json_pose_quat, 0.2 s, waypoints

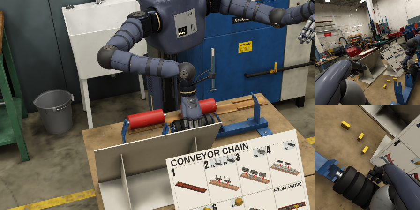R 544 -314 91, -34 12 -93, 88 -32 -36, 82, tips 15 -2 124, 21 95 125, 4 95 125, -12 96 122, -27 97 106. L 655 161 336, -9 -62 -78, -50 71 -50, 96, tips 15 12 123, 21 -106 124, 4 -106 125, -13 -107 122, -28 -104 102. Camera 1650 -1204 1079, -71 47 -53, 58 81 -7
{"right": {"position": [0.544, -0.314, 0.091], "rotation": [0.147, -0.805, -0.565, 0.105], "gripper": 0.082, "thumb": [0.015, -0.002, 0.124], "index": [0.021, 0.095, 0.125], "middle": [0.004, 0.095, 0.125], "ring": [-0.012, 0.096, 0.122], "little": [-0.027, 0.097, 0.106]}, "left": {"position": [0.655, 0.161, 0.336], "rotation": [0.127, 0.230, -0.915, 0.306], "gripper": 0.096, "thumb": [0.015, 0.012, 0.123], "index": [0.021, -0.106, 0.124], "middle": [0.004, -0.106, 0.125], "ring": [-0.013, -0.107, 0.122], "little": [-0.028, -0.104, 0.102]}}

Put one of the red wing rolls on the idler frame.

{"right": {"position": [0.551, -0.316, 0.110], "gripper": 0.083, "index": [0.021, 0.096, 0.125]}}
